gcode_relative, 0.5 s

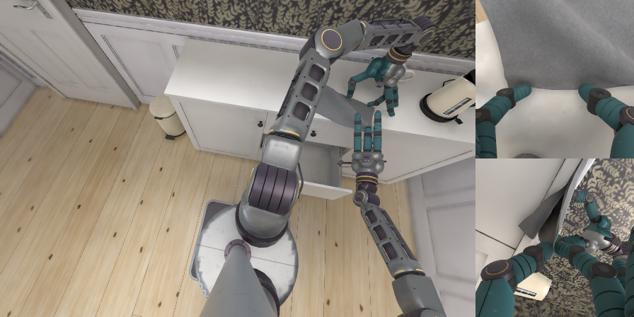R 504 653 899, 7 100 1, -53 3 85, 0, tips 0 -16 232, 37 139 226, 0 10 236, -37 125 232. L 484 865 889, -4 -11 -99, -94 33 0, 85, tips 0 58 232, 37 -161 210, 0 -55 234, -37 -164 206. Camera -36 62 1733, -8 36 -93, 98 19 0

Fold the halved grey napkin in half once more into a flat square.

T1 G91 G1 X-7.0 Y-3.9 Z-7.5
T2 G91 G1 X0.0 Y0.0 Z0.0 A0.0 B0.0 C0.0 S85.1
